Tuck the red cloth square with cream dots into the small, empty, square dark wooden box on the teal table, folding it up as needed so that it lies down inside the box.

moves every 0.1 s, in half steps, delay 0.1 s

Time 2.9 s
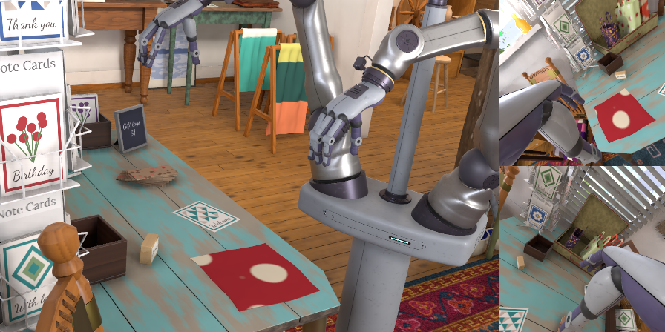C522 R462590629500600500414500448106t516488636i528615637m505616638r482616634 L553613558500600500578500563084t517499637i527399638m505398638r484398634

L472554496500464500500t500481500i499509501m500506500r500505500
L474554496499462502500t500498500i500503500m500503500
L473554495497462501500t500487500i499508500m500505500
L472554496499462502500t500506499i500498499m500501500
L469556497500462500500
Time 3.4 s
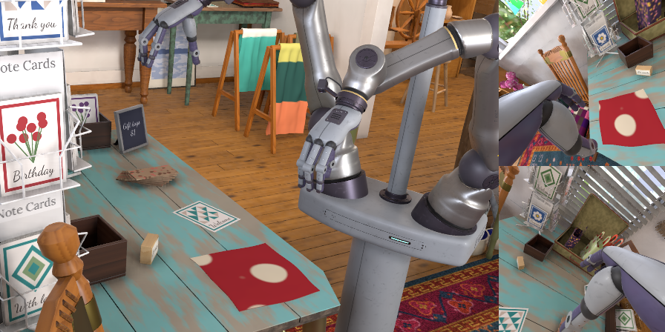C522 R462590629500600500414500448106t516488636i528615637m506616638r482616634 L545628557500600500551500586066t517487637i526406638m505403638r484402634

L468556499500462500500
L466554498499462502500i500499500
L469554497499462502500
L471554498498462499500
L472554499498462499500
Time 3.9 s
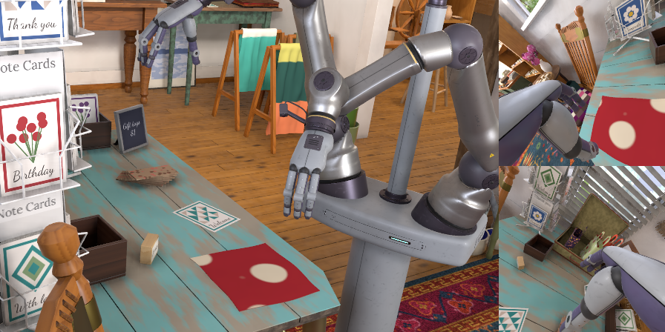C522 R462590629500600500414500448106t516488636i528615637m506616638r482616634 L537643556500600499517500598074t517494636i527403638m505403638r484402634

L472556499500462500500
L471556498500462500500
L468558499500462500500
L466558498499464502500
L468556499498464499500
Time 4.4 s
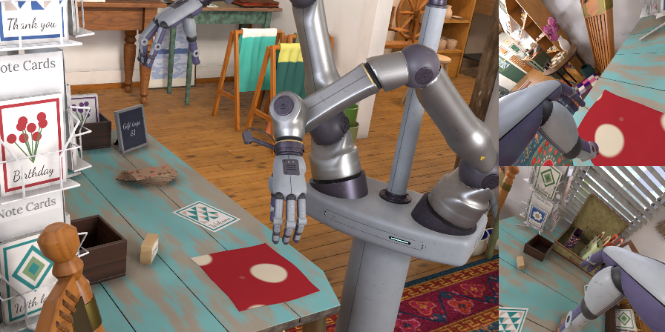C522 R462590629500600500414500448106t516488636i528615637m505616638r482616634 L528658556500600500481500598074t517494636i527403638m506403638r484402634

L474558500498464499500
L479562499500464500500
L487564499500468500500
L494564501500476500500
L499554502499484502500
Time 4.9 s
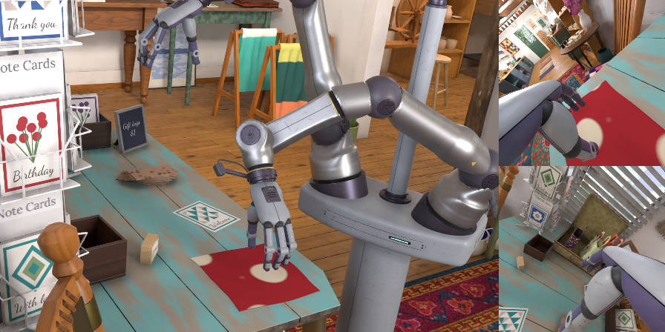C522 R462590629500600500414500448106t516488636i528615637m506616638r482616634 L524675556501600500452501588074t517494636i527403638m506403638r484402634

L500542500
L498526499500498500500
L499518497
L498510499
hold
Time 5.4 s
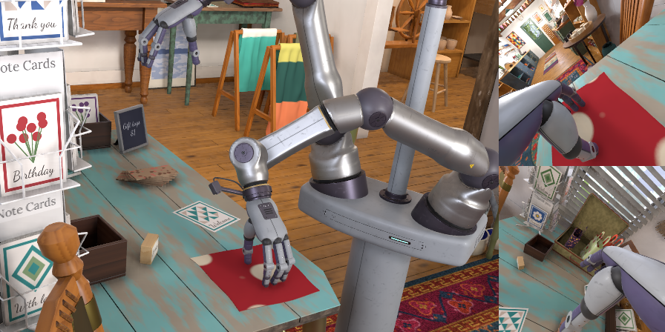C522 R462590629500600500414500448106t516488636i528615637m505616638r482616634 L523682556500600499449501586075t516494636i527403638m505403638r484402634

Lt501500501
hold
Lt501498501m500501500
Lt501496500i500505500m500505500r500505500
L501508498
Li500505500m500505500r500505500
Lt501496500i500505500m500505500r500505500
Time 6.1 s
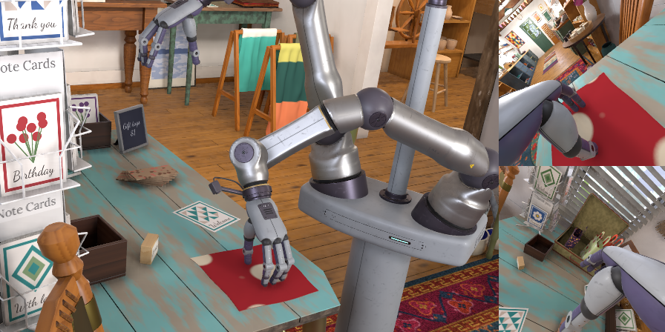C522 R462590629500600500414500448106t516488636i528615637m505616638r482616634 L523681555500600500449500586070t516493637i526407638m505405638r484407634

Lt501495500i500505500m500505500r500505500
Li500505500m500505500r500505500
Lt501495500i500505500m500505500r500505500
Lt501494500i500505500m500505500r500505500
Li500505500m500505500r500505500
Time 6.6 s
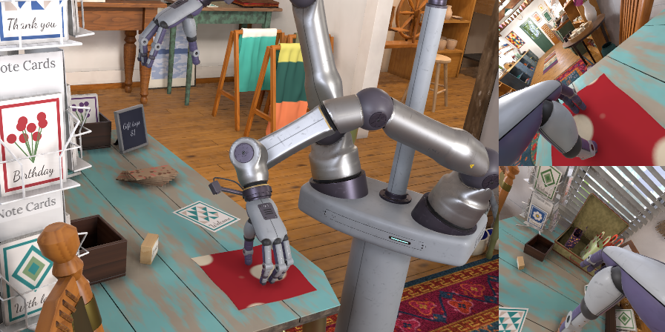C522 R462590629500600500414500448106t516488636i528615637m505616638r482616634 L523681555500600500449500586062t516491637i526414638m505411637r485414634

Lt501494500i500505500m500505500r500505500
Lt501494500i500505500m500504500r500505500
Li499505500m500504500r500505500
Lt500494500i499506500m500504500r500505500
Lt500494500m500504500r500505500
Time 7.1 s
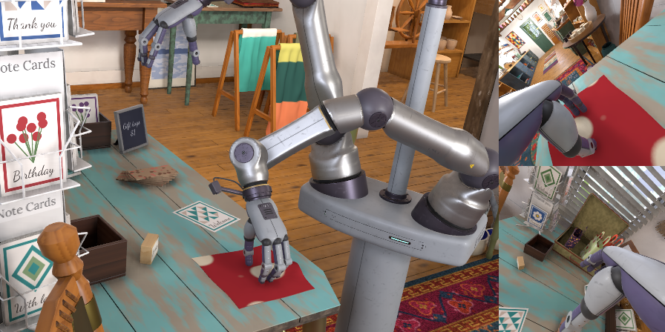C522 R462590629500600500414500448106t516488636i528615637m506616638r482616634 L523681555500600499449501586052t516487637i525419638m505417638r486422634

Lt500494500i499507499m500504500r500505500
Lt500494500i499507499m500504500r500505500
Lt500494500m500504500r500505500
Lt500494500i500504500m500504500r500505500
Lt500493500i500503500m500504500r500505500
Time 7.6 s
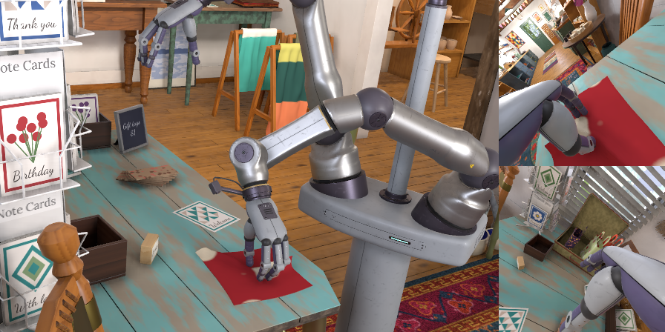C522 R462590629500600500414500448106t516488636i528615637m505616638r482616634 L523681555500600500449500586042t516483637i524427638m506422638r486429634

L500508500i500503500m500504500r500505500
Lt501493500i500504500m500505500r500505500
Lt501492500i500504500r500505500
Lt501492500i500504500m500505500r500505500
Lt501492499i500504500m500505500r500505500
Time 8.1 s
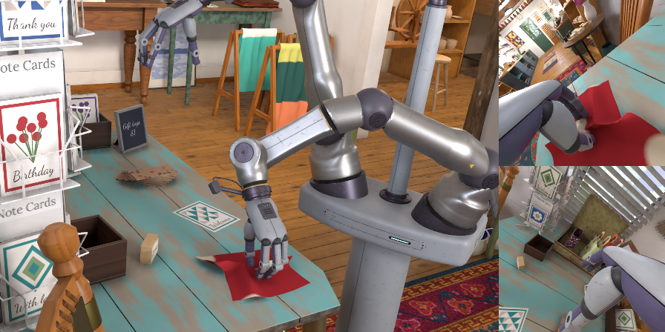C522 R462590629500600500414500448106t516488636i528615637m506616638r482616634 L523681555500600500449500586032t516478637i524433638m506427638r487437634

Lt501492499i500504500m500505500r500505500
L501508498t501492500i500504500m500505500r500505500
Lt500494500i500504500m500505500r500505500
Lt500494500i500504500m500505500r500505500
Lt500493500i500504500m500505500
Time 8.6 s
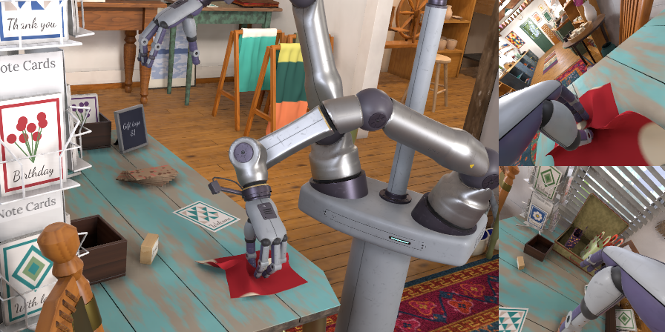C522 R462590629500600500414500448106t516488636i528615637m506616638r482616634 L523681555500600500449500586018t516471637i523439638m506434638r488445634

L502506501t501497500i500504500m500505500
Li500504500m500505500
L502506501i500504500m500506500
Li500504500m500506500
Li500504499m500506499
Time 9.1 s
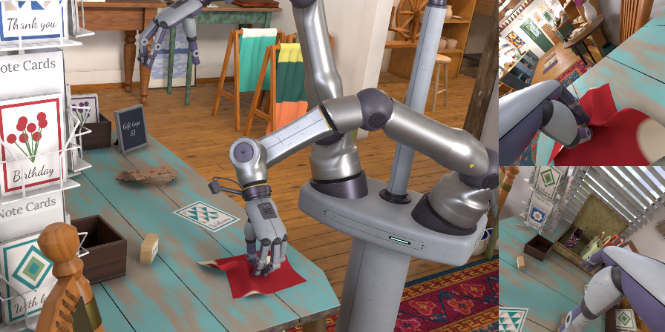C522 R462590629500600500414500448106t516488636i528615637m505616638r482616634 L523681555500600499449501586010t517469637i523445638m506440638r488447634

Lm500506499
Lt500494499i500501500m500501499
Lt500489498i500502499m500502499
Lt501485496i500505498m500502498
Lt501484496i499507498
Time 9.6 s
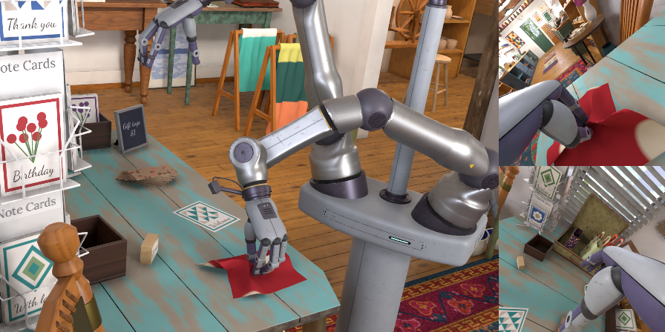C522 R462590629500600500414500448106t516488636i528615637m506616638r482616634 L523681555500600499449501586003t517465637i523447637m506445637r488447634

hold
Lm500503499
Lt501486496i499508497m500504499
hold
Lt501485496
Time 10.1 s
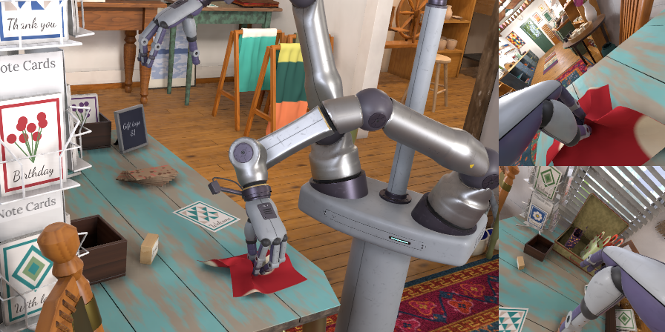C522 R462590629500600500414500448106t516488636i528615637m506616638r482616634 L523681555500600499449501586000t516464637i522448637m506446637r488447634

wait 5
L501494498503500502500
L502482497510500506500
L503466495517500511500m500504499
L505456496525500513500
L503456495530500516500t501484495
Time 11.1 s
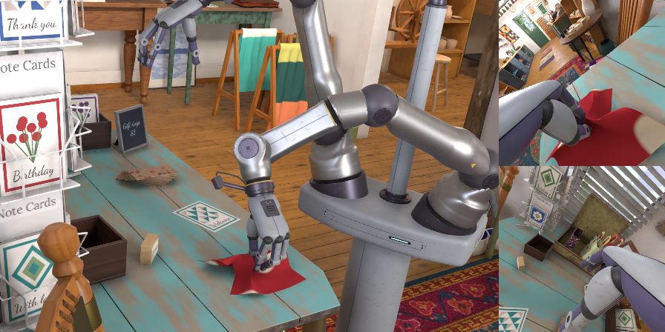C522 R462590629500600500414500448106t516488636i528615637m505616638r482616634 L523676555495599509449490585000t516464637i522448637m505446638r488447634

L504462493530500516500
L505468492531500519500
L503470492531500519500
L504472490531500519500m500504498
L505476492532502517500
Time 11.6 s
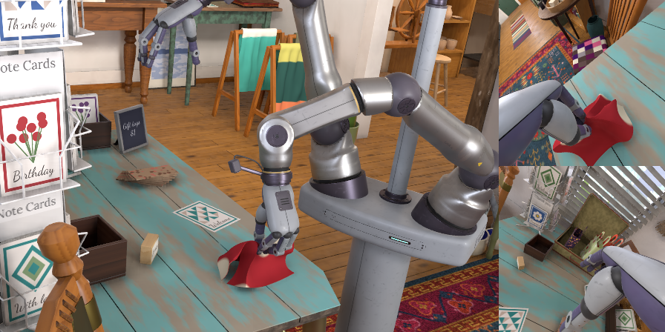C522 R462590629500600500414500448106t516488636i528615637m505616638r482616634 L524666555477589539454455576000t516464637i522448637m505446638r488447634

L508484486532502517500
L511498483532500517500
L515512476529500518500
L515526472525500516500
L517534468520500513500
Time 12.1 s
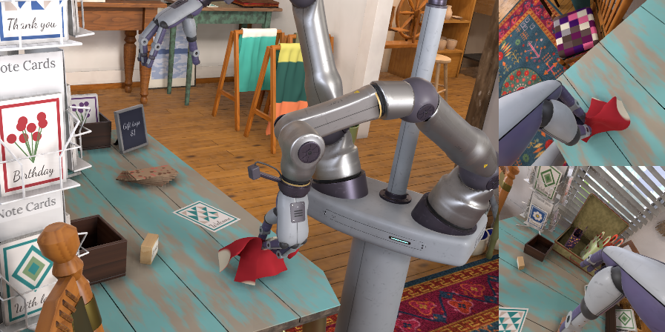C522 R462590629500600500414500448106t516488636i528615637m505616638r482616634 L526665551465572560463431562000t516464637i522448637m506446638r488447634

L518538467515500510500
L517536468
L515536472
L513526480
L510518485
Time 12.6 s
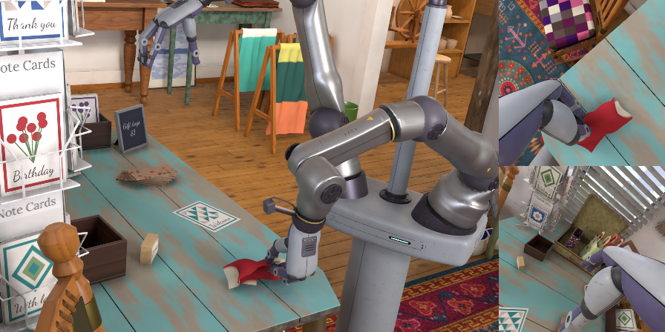C522 R462590629500600500414500448106t516488636i528615637m505616638r482616634 L530674543461564566467423555000t516464637i522448637m506446638r488447634

L504510493
hold
hold
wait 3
Rt500502501i500497501m500497500r500497500 L501498498t501485496r500499500
Rt500508501i499492501m500492500r501492500 L502496497t501496499i501494501m500491501r499489502
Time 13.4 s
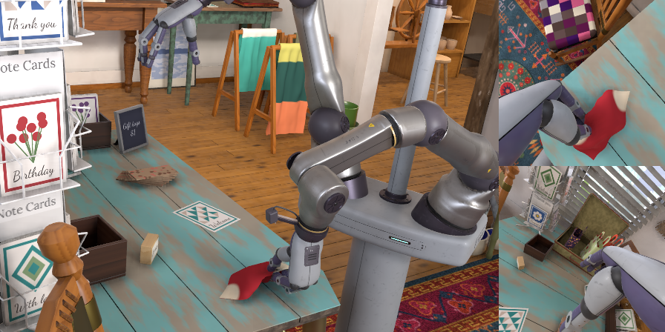C522 R462590629500600500414500448106t516488636i528615637m506616638r482616634 L531676542461564566467423556000t516464637i522448637m505446638r488447634

Rt500511501i499489501m500488500r501488500 L502496497t500518501i503469504m500471503r497468503
Rt500506500i499490500m500490500r501490500 L503496495t500534500i504458502m500459501r496459501
Rt500504500i500498499m500495500r500495500 L506492494t500535500i504463499m500462498r497463498
Rt500501500m500499500r500498500 L507488493498500499500i502480497
Rt500508501i500498500m500498500 L506482490493504496500i501486497m500489498
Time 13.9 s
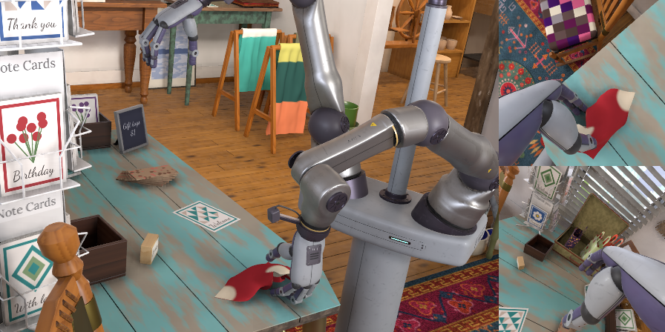C522 R462590629500600500414500448089t517498637i527603638m505603638r484603634 L532674540461565566467424556072t517495638i526408640m506405639r484403635

Rt500502500i500498500m500499500 L507476488486510492500i501490497m500493499r500496499
Rt500506501i500496501m500498500 L511462486480514490500i501495499m500497500
Rt500498499i500499500m500500499 L520456484476518490500i500499500m500500501
R502502497m500501500 L535454489474522489500i500502501m500501501
R505506492m500501500 L551454494475524491500
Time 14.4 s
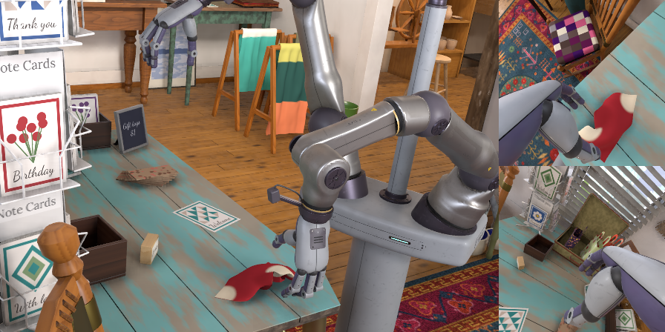C522 R462590629500600500414500448082t517503637i527601638m505602637r484603634 L537666536474577558469437571086t517499637i527397638m505397638r484397634

R518518478i500501500 L561452500476526492500i500501500
R529532461 L567454502476528492500
R538548443 L571454504475528494500
R541560431 L573456503477526495500
R547564425 L575456504479528496500
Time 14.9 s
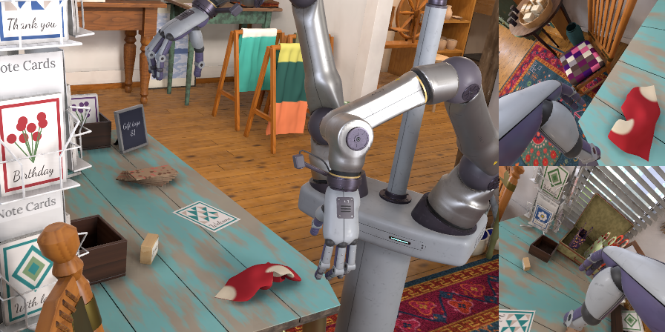C522 R469599619500600500414500448085t517501636i527602638m505603638r484603634 L555653536492590542487457589085t517499637i527398638m505397638r484397634

R551564426 L578456504479528499500
R553562427 L584454501478528501500
R555562428 L593452499480530502500
R553562427 L592454501480530502500
R549562425 L587458500480528502500
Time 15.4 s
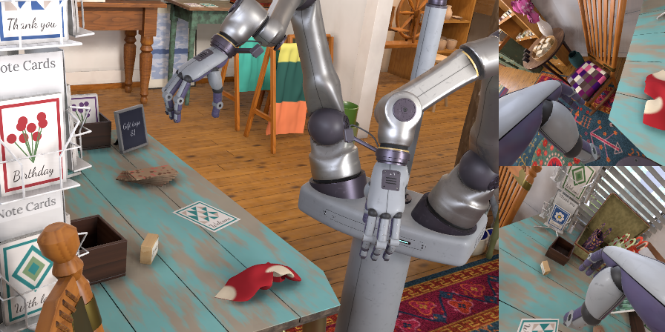C522 R483616599500600500414500448085t517501636i527602638m506603638r484603634 L579641535501597524513476596085t517499637i527398638m506397638r484397634

R551564426498502499500 L584460501482528503500
R553564430 L577462501483526504500
R552560429 L558470501487520501500
R551558426 L538482500493512500500
R551560426 L517492499496506500500
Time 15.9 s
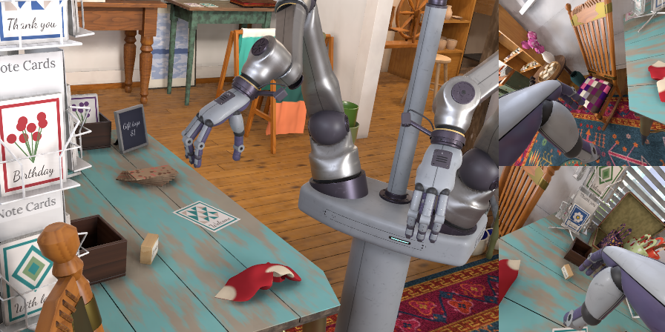C522 R497633579500600500414500449085t517501636i527602638m506603638r484603634 L598631535503600507535492593085t517499637i527398638m506397638r484397634

R550564428
R550562435 L500500500
R554560440
R557556446
R559548454
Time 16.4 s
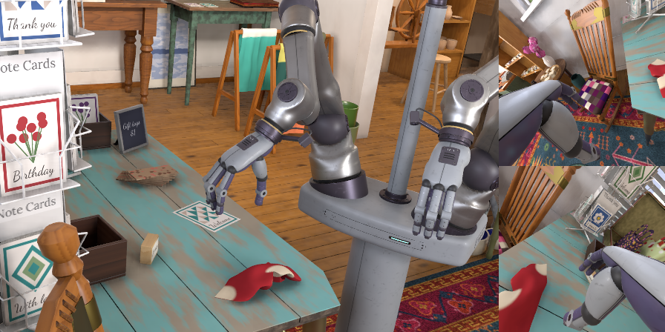C522 R512650560500600500414500449085t517501636i527602638m506603638r484603634 L600631534503600506536493593085t517499637i527398638m506397638r484397634

R557544458
R555544461500500500500
R540530473
R528516482
R514506492
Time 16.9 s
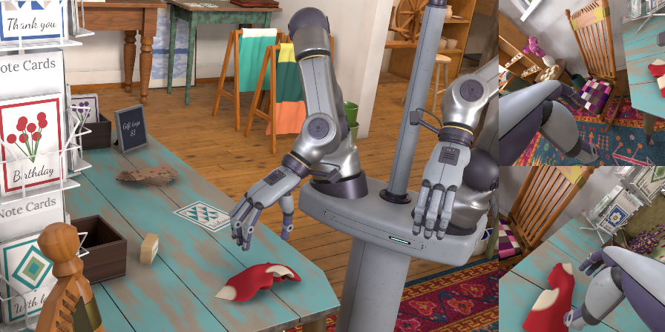C522 R525661550500600500414500449085t517501636i527602638m505603638r484603634 L600631534503600506536493593085t517499637i527398638m506397638r484397634

hold
hold
hold
R499510497500496500500
R498520492500490500500
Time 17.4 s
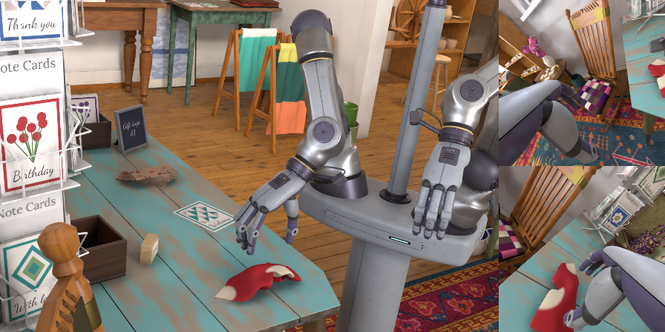C522 R526662549500600500415500448085t517501636i527602638m505603638r484603634 L600631534503600506536493593085t517499637i527398638m505397638r484397634

R495534490500482500500
R492544490499476502500
R492546490499478502500
R494542491498484499500
R498540496498490499500
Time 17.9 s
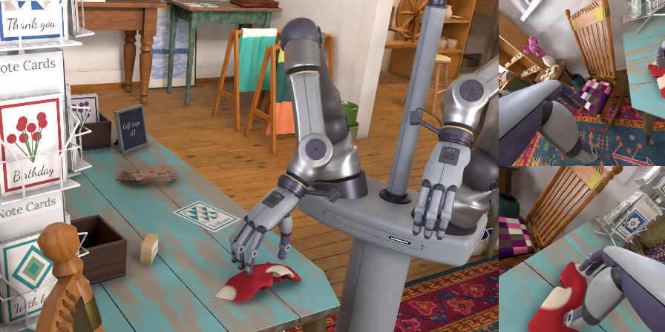C522 R525673546499600500425499434085t517501636i527602638m506603638r484603634 L600631534503600506536493593085t517499637i527398638m505397638r484397634

R500536500
R503534499
R500530500
R500522500
R500514500t500501501
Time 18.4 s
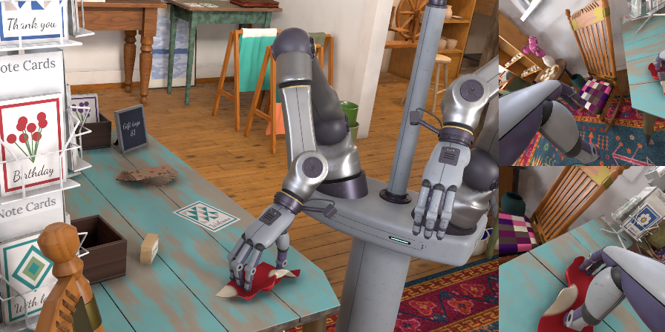C522 R525681546499600499426499432086t516500636i527602638m505603638r484603634 L600631534503600506536493593085t517499637i527398638m505397638r484397634

hold
hold
hold
hold
Rt500504500i500496500m500495500r500495500
hold
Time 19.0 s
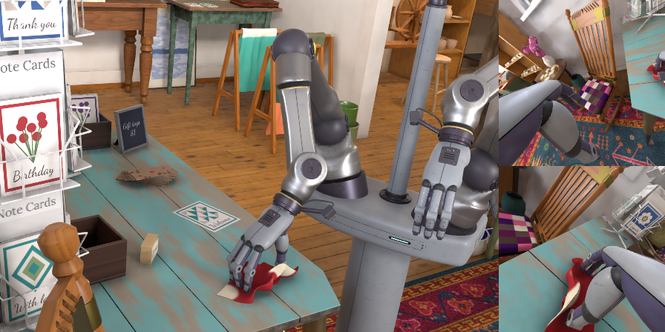C522 R525681546500600500426500432085t516500637i527602638m505603638r484603634 L600631534503600506536493593085t517499637i527398638m505397638r484397634

R500508500i500496500m500495500
R500508500t500505500i500496500m500495500r500495500
Rt501506500i500496500m500495500r500495500
Ri500496500m500495500r500495500
Rt501507501i500496500m500495500r500495500
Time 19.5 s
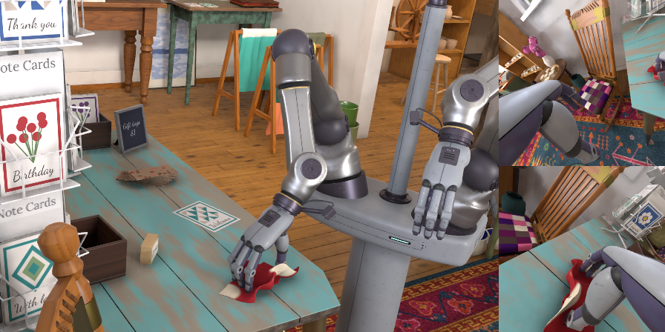C522 R525681546500600500426500432078t516501636i527596638m506595638r484594634 L600631534503600506536493593085t517499637i527398638m505397638r484397634

Rt500508501i500496500m500495500r500495500
Ri500495500m500495500r500495500
Rt500503500i500495500m500495500r500495500
Rt501502500i500495500m500495500r500495500
Ri500495500m500495500r500495500
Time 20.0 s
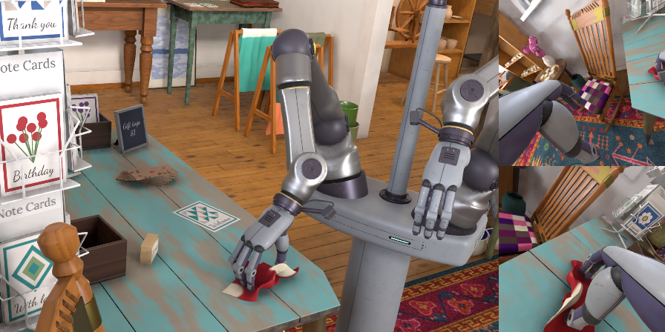C522 R525681546500600500426500432071t516501636i526590638m506588638r485587634 L600631534503600506536493593085t517499637i527398638m506397638r484397634

Ri500495500m500495500r500495500
Ri500495500m500495500r500495500
Ri500495500m500495500r500495500
Ri499495500m500495500r500495500
Ri499494500m500495500r500495500
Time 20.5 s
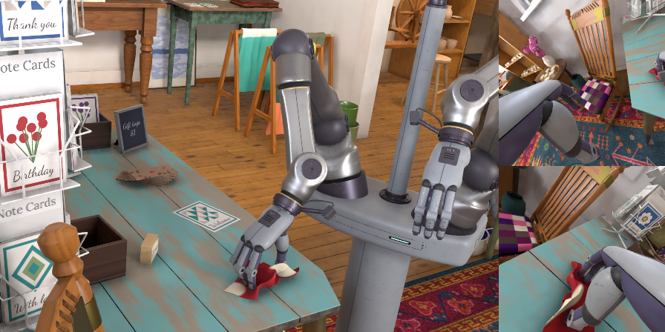C522 R525681546500600499426499432064t516501636i525584638m506581638r486579634 L600631534503600506536493593085t517499637i527398638m505397638r484397634

Ri499494500m500495500r500495500
Ri499494499m500495500r500495500
Ri499494499m500495500r500495500
Ri499494500m500495500r500495500
R500506500m500495500r500495500
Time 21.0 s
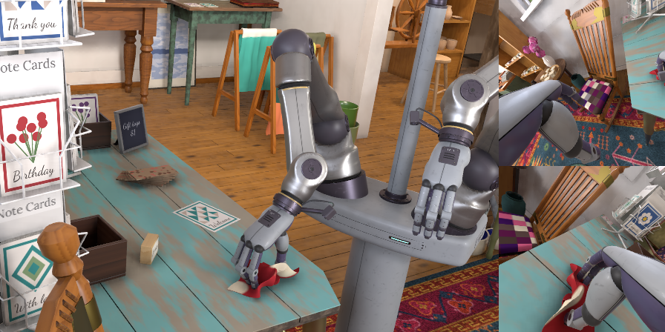C522 R525681546500600499426499432057t516501636i525576638m505573638r486572634 L600631534503600506536493593085t517499637i527398638m505397638r484397634

Ri500496500m500495500r500494500
R500506500i499494500m500495500r500495500
R499504502m500495500r500494500
Ri499494500m500495500r500494500
Ri499494499m500495500r501494500
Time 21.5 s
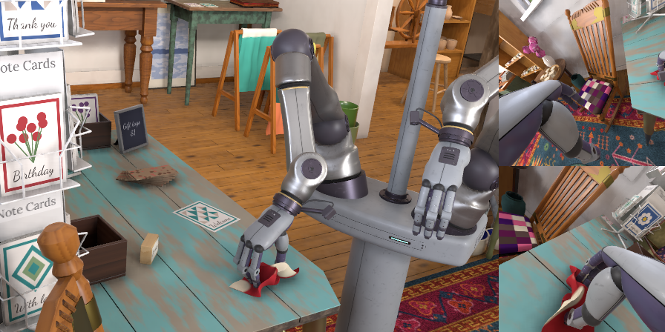C522 R525681546500600499426499432049t517502636i524569638m505566638r487563634 L600631534503600506536493593085t517499637i527398638m506397638r484397634

R502504501i499493500m500495500r501494500
Ri499494500m500495500r501494500
Ri499495500m500495500r501494500
R500504500i499493499m500494499
Ri499493499m500494499
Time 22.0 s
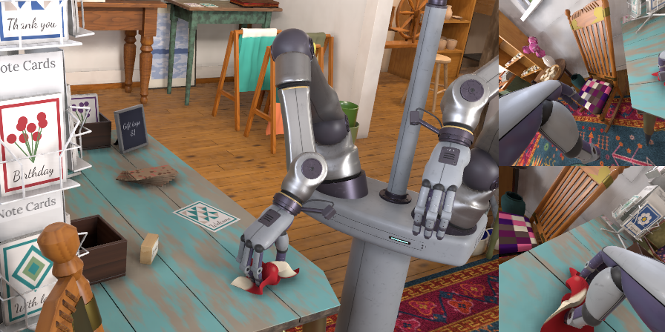C522 R525681546499600499426499432041t517502636i523562638m505559638r488554634 L600631534503600506536493593085t517499637i527398638m506397638r484397634

Ri499494500m500495500
Ri500495499m500496500
Rt500506500i500497499m500499500
R502502501t500512501i500496499m500499499
Rt500517500i500494498m500497498
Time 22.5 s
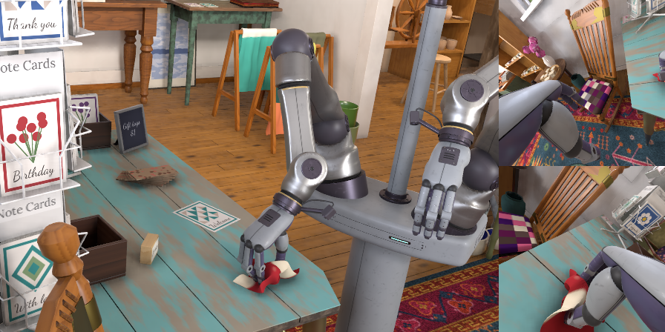C522 R525681547500600499426499432033t517504637i523555638m506554638r488553634 L600631534503600506536493593085t517499637i527398638m506397638r484397634

Rt501522499i499490496m500494498
Rt501521498
Rt501518498
Rt500515498
hold
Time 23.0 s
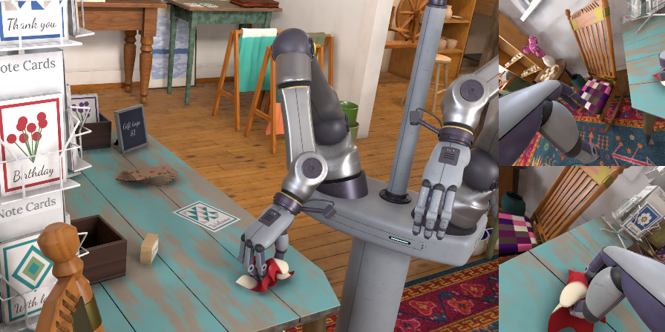C522 R525681547499600499426499432015t517518636i522550636m506550637r488553634 L600631534503600506536493593085t517499637i527398638m506397638r484397634

hold
R498494499t501514498
R497482498500500500500
R492464497
R483446497500502500500t500510499
